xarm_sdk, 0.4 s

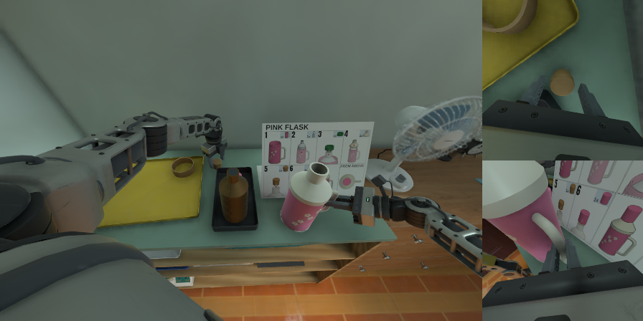R 520 -77 100, 7 88 -48, 100 -8 0, 14. L 554 405 39, 0 0 -100, 98 -18 0, 64. Base. Head 28 43. Camera 113 39 568, 65 34 -68, 47 -88 0
right.set_servo_cartesian([520.4, -77.2, 99.7, -179.6, -61.4, 85.0])
right.set_gripper_position(105)
left.set_servo_cartesian([553.6, 404.9, 39.4, -180.0, 0.0, 79.5])
left.set_gripper_position(493)
base.move(0.0, 0.0, 0.0)
head.move(28.1, 42.9)

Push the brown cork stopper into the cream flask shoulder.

right.set_servo_cartesian([520.0, -76.9, 97.8, -179.7, -61.5, 85.1])
right.set_gripper_position(0)
left.set_servo_cartesian([553.6, 404.2, 39.6, -180.0, 0.0, 79.5])
left.set_gripper_position(247)
base.move(-0.1, 0.0, 0.0)
head.move(28.0, 42.9)
